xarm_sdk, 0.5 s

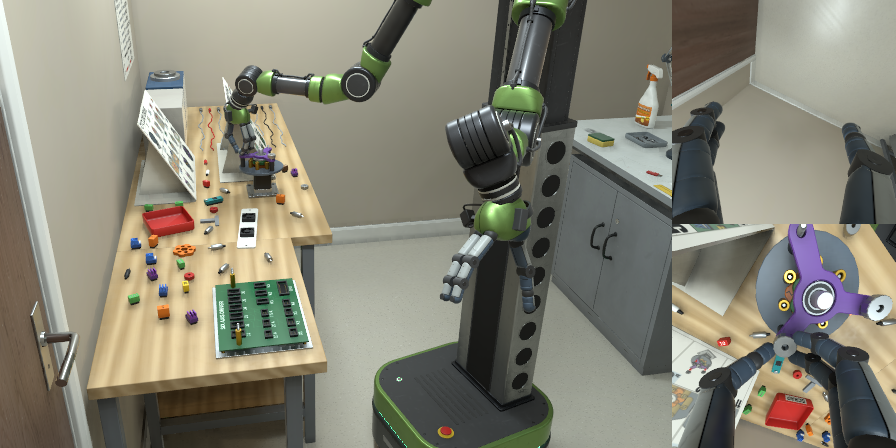R 498 -608 953, -4 6 -100, -47 88 7, 15, tips 0 -18 145, 12 18 146, -12 11 146. L 532 685 1139, 33 34 -88, -94 6 -33, 126, tips 0 75 145, 12 -74 147, -12 -74 147. Base. Camera 1102 1327 1654, -40 -81 -43, -90 44 1
right.set_servo_cartesian([497.9, -607.7, 952.5, 176.2, -0.2, -151.6])
right.set_gripper_position(102)
right.move_thumb(0.0, -17.6, 145.2)
right.move_index(11.5, 17.8, 146.3)
right.move_middle(-11.5, 11.3, 145.8)
left.set_servo_cartesian([531.8, 684.6, 1138.8, -159.2, 20.2, -86.4])
left.set_gripper_position(850)
left.move_thumb(0.0, 75.2, 145.4)
left.move_index(11.5, -74.1, 146.5)
left.move_middle(-11.5, -74.1, 146.5)
base.move(0.0, 0.0, 0.0)

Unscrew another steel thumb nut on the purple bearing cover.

right.set_servo_cartesian([496.2, -606.8, 952.1, 176.3, -0.1, -150.2])
right.set_gripper_position(97)
right.move_thumb(0.0, -18.1, 145.1)
right.move_index(11.5, 19.0, 147.2)
right.move_middle(-11.5, 12.0, 146.0)
left.set_servo_cartesian([531.6, 685.0, 1138.8, -159.2, 20.3, -86.4])
base.move(0.1, -0.2, 0.0)
